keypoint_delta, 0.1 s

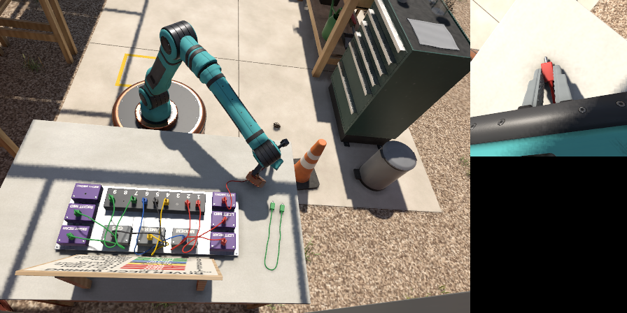R 306 1031 629, 31 86 40, 79 0 -62, 16. Camera 1889, 12 85 52, 99 -14 0

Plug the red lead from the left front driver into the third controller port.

R495482498509505486484504505
